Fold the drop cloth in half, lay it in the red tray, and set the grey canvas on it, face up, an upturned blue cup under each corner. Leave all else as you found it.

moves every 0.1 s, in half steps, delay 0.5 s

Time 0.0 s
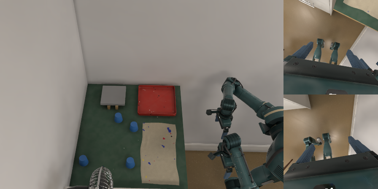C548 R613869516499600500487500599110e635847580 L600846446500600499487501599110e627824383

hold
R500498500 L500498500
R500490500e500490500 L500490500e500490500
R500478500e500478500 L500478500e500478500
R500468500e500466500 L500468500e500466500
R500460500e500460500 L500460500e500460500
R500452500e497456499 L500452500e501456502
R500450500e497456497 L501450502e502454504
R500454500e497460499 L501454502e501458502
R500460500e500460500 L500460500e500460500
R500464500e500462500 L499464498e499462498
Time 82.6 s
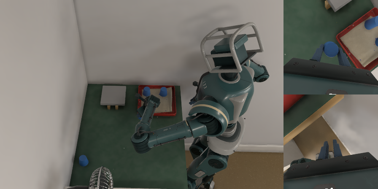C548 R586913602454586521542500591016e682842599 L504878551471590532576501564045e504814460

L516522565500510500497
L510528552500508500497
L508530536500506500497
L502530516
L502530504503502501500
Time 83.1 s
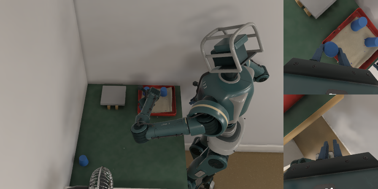C548 R586913602454586521542500591016e682842600 L508879568476590535584501554045e503816475

L499530498
L501528497500500500500
L502520499
L501514502
hold
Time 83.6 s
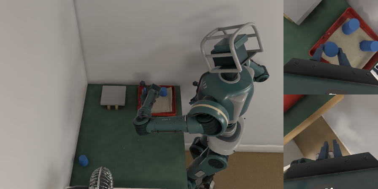C548 R586913602454586521542500591016e682842599 L511886579478591536587501549045e506820487

L500502500
hold
hold
L500500500500500500517
hold
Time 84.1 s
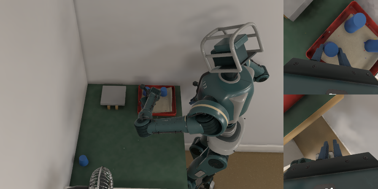C548 R586913602454586521542500591016e682842599 L511893579478590537587501549045e507824487

hold
hold
hold
hold
L500494500
L502484499
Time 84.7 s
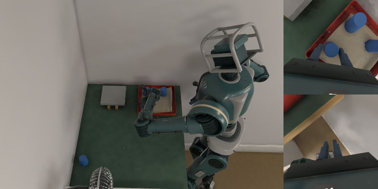C548 R586913602454586521542500591016e682842599 L511893579478590537587501549058e507824487

L502474499
L502468499
L501462497e490474497
L500458494
L498466490500498500500
L492472486501494502505
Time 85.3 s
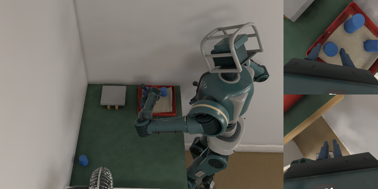C548 R586913602454586521542500591016e682842599 L511891579478590537587501549062e507823487

L479476474501490502500
L461478462503488503500
L447484448503486503500
L438488439502486506500
L437492435502486506500e495484435
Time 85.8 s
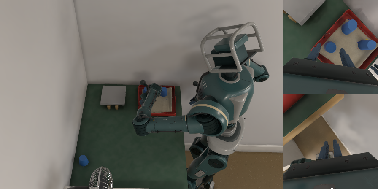C548 R586913602454586521542500591016e682842599 L511881578478590537587501550062e505818485

L441496440503484503500
L444498443503484503500
L449500443502484506504
L451500442502484506500
L451500442504484505500
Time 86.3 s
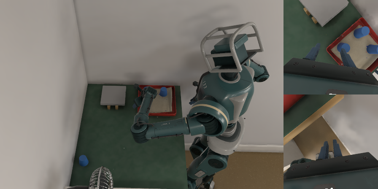C548 R586913602454586521542500591016e682842599 L498876565470588536580503560067e503815473

L450500440504484505500e510488451
L451500438504484505500
L451498438502484506500
L451500438502484504500
L450500440503484503500
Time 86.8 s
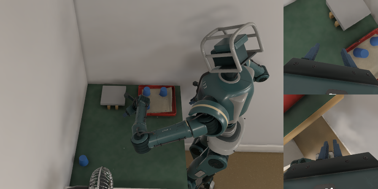C548 R586913602454586521542500591016e682842600 L484876549461586533570504571071e504813458

L452502440504484505500
L452500440504484505500
L452498440502484506505
L452500440502484506500e512488471
L454500439504484505500
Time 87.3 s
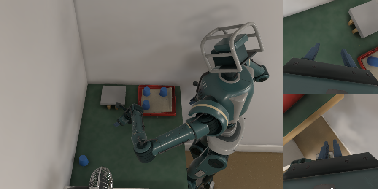C548 R586913602454586521542500591016e682842599 L471876533453583530559504581071e507811445

L452498440504484505500
L453500442504484505500
L453500442502484506500
L454500439502484504500
L453500442503484503500
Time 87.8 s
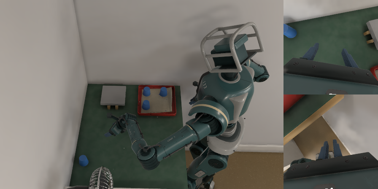C548 R586913602454586521542500591016e682842599 L458876517446580525546504589076e512809435

L451502442504484505500
L450508440502486506500e503496492
L450516440502490504500
L448522441501492502500
L454528445501492502500
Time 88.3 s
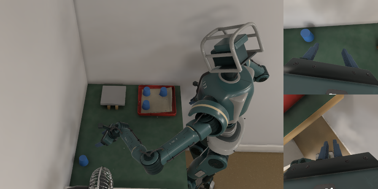C548 R586913602454586521542500591016e682842600 L445876501439577519532503595076e515808429

L463532463501492502500
L472532479501494502503
L480534493
L487536499501498502497
L492534501
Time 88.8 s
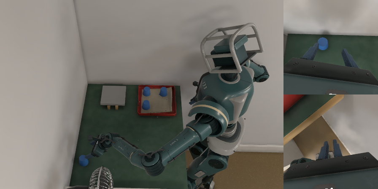C548 R586913602454586521542500591016e682843600 L431879485435575514522501597076e516808428

L494532502500500500496
L496524502
L499520503
hold
hold
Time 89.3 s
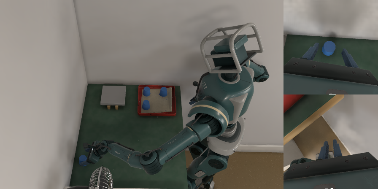C548 R586913602454586521542500591016e682843600 L425889481434574512518501598075e514813432

hold
L496500500500500500497
L491500499500500500497
L494500500500500500497
hold
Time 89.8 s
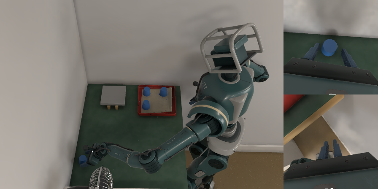C548 R586913602454586521542500591016e682843600 L424894482434574512519501598072e514816435

L500500500500500500497
hold
L500500500500500500497
hold
L500500500500500500497
hold
